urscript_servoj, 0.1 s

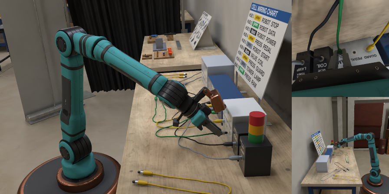R joints 32 8 103 43 39 -65, 775 -340 57, 70 6 -71, -9 100 0, 13. Base. Camera 674 -1350 608, -14 92 -37, 99 12 -8
servoj([0.5667, 0.1413, 1.7947, 0.7544, 0.6812, -1.1279])
rq_move(224)
set_base([0.000, 0.000, 0.0000])

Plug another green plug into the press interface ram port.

servoj([0.5630, 0.1457, 1.7866, 0.7491, 0.6818, -1.1195])
rq_move(254)
